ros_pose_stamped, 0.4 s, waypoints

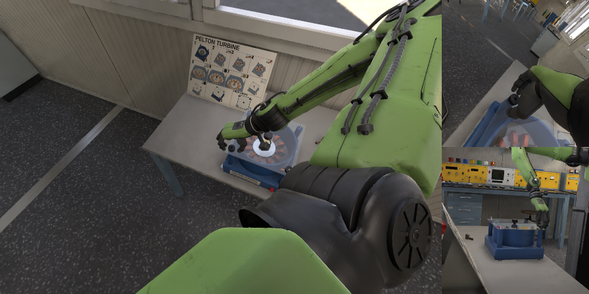R 372 -295 174, 1 -1 -100, 83 56 0, 40, tips 15 19 124, 24 74 126, 7 74 125, -10 40 66. Base. Head -37 57. Camera 106 -43 748, 43 -33 -84, -61 -80 0
pose: {position: {x: 0.3720, y: -0.2947, z: 0.1738}, orientation: {x: 0.467, y: 0.884, z: -0.004, w: 0.005}}
gripper: {position: 0.0397}
thumb: {thumb_x: 0.0151, thumb_y: 0.0195, thumb_z: 0.1243}
index: {index_x: 0.0241, index_y: 0.0739, index_z: 0.1256}
middle: {middle_x: 0.0068, middle_y: 0.0744, middle_z: 0.1254}
ring: {ring_x: -0.0101, ring_y: 0.0402, ring_z: 0.0659}
base: {forward: 0.0000, left: 0.0000, turn_left: 0.000}
head: {pan: -0.651, tilt: 1.001}

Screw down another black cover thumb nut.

pose: {position: {x: 0.3713, y: -0.2946, z: 0.1758}, orientation: {x: 0.233, y: 0.972, z: -0.019, w: 0.011}}
gripper: {position: 0.0406}
thumb: {thumb_x: 0.0152, thumb_y: 0.0195, thumb_z: 0.1243}
index: {index_x: 0.0240, index_y: 0.0746, index_z: 0.1257}
middle: {middle_x: 0.0068, middle_y: 0.0745, middle_z: 0.1254}
ring: {ring_x: -0.0102, ring_y: 0.0402, ring_z: 0.0660}
